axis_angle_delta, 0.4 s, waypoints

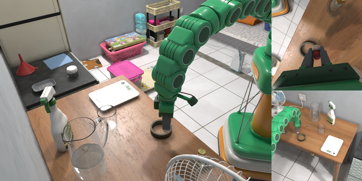R 591 579 93, 0 1 -100, 0 100 1, 26. Camera 537 1207 717, 20 -78 -59, -98 -21 -6

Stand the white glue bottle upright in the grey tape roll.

position: 2.4 -4.6 -1.3; rotation: -0.97 -0.13 0.20 0.3; gripper: 2.2
